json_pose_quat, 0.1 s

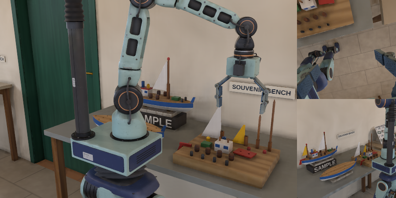R 195 -362 293, 0 0 -100, 1 -100 0, 138. Base. Camera -812 -680 609, 79 55 -26, 57 -82 -1
{"arm": {"position": [0.195, -0.362, 0.293], "rotation": [0.000, -1.000, -0.006, 0.000], "gripper": 0.138}, "base": [0.000, 0.000, 0.000]}

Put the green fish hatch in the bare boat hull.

{"arm": {"position": [0.217, -0.342, 0.275], "rotation": [0.000, -0.998, -0.067, 0.000], "gripper": 0.132}}
